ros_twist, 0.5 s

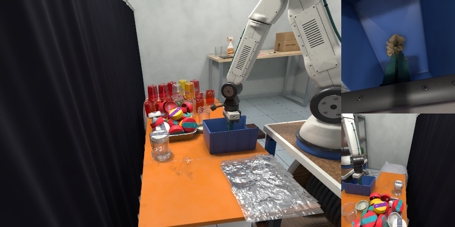R 504 -278 79, 0 0 -100, -5 -100 0, 2. Camera 833 556 564, -4 -92 -39, -99 8 -8

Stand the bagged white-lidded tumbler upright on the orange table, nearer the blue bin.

twist: {linear: {x: 0.000, y: 0.000, z: 0.001}, angular: {x: 0.00, y: 0.00, z: 0.01}}
gripper: {position: 0.044}
